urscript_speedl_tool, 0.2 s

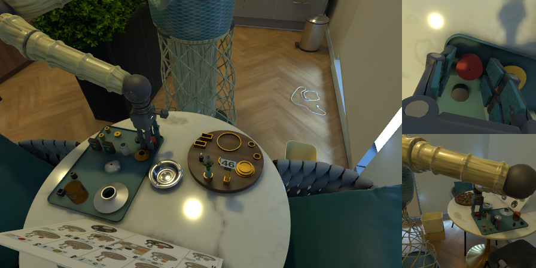R -211 652 601, -1 100 0, -27 0 -96, 49. Camera 1431, -2 72 69, 100 3 0

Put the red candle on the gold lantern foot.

speedl(in_tool([0.001, -0.002, 0.000, 0.00, 0.00, 0.00]), a=5)
rq_move(186)
